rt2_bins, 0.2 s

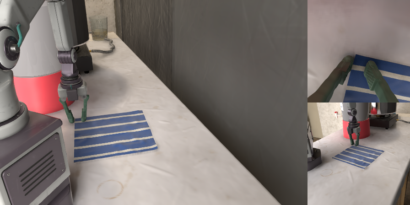R 347 118 16, 0 0 -100, 61 -79 0, 22. Camera -283 -474 502, 80 38 -47, 43 -90 -1

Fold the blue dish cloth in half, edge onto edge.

0 130 126 127 129 128 127 216
